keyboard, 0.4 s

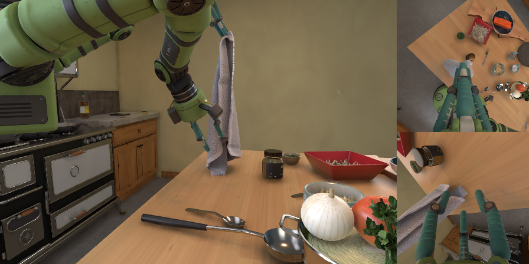R 31 130 710, 41 83 38, -26 51 -82, 55. L 82 -192 867, 58 80 16, 74 -43 -51, 4. Camera 271, 0 15 99, 100 0 0

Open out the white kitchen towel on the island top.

R> d33 f18 w40 i3 q6 l6 L> x4
